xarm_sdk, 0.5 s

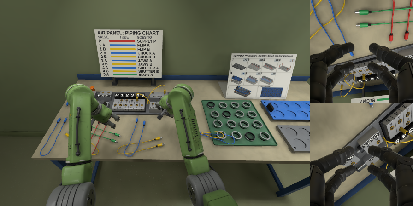R 643 -50 159, 53 17 -83, 46 77 45, 21, tips 19 -19 146, 18 19 146, -18 18 147, -18 -18 147. L 556 214 161, 31 -14 -94, 42 91 1, 23, tips 18 19 147, 18 -19 146, -18 -19 147, -18 19 147. Base. Head 0 46. Camera 114 1 742, 70 0 -72, 0 -100 0
right.set_servo_cartesian([642.6, -49.9, 158.5, 151.7, 19.2, 139.1])
right.set_gripper_position(145)
right.move_thumb(18.6, -18.9, 146.3)
right.move_index(18.4, 18.6, 146.1)
right.move_middle(-18.4, 18.4, 146.7)
right.move_ring(-18.4, -18.3, 146.7)
left.set_servo_cartesian([555.7, 213.9, 160.8, 179.7, 19.7, 154.9])
left.set_gripper_position(152)
left.move_thumb(18.4, 19.3, 146.9)
left.move_index(18.4, -19.2, 146.5)
left.move_middle(-18.4, -19.4, 146.7)
left.move_ring(-18.4, 19.4, 146.7)
base.move(0.0, 0.0, 0.0)
head.move(0.0, 45.7)

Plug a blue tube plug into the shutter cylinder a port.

right.set_servo_cartesian([653.1, -27.4, 149.1, 142.7, 11.2, 118.8])
right.move_thumb(18.6, -18.3, 146.3)
right.move_index(18.4, 18.9, 146.2)
right.move_middle(-18.4, 18.3, 146.8)
right.move_ring(-18.4, -18.2, 146.7)
left.set_servo_cartesian([556.0, 213.7, 160.7, 179.6, 19.8, 154.9])
left.move_thumb(18.4, 18.6, 146.5)
left.move_index(18.4, -19.6, 146.6)
left.move_middle(-18.4, -19.1, 146.5)
left.move_ring(-18.4, 19.1, 146.5)
base.move(-0.1, 0.0, 0.0)
